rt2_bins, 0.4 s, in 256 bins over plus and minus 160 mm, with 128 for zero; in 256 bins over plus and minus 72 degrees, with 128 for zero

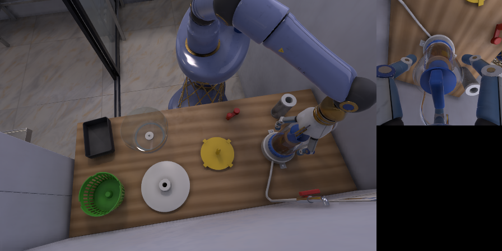R 449 393 161, 0 0 -100, -97 -26 0, 100, tips 0 -58 147, 50 29 147, -50 28 147. Base. Camera 734 111 772, -36 -11 -93, -23 97 -3

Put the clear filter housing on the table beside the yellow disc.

0 128 128 128 128 128 40 77 128 128 128 128 128 128 128 128 128 128 128 128
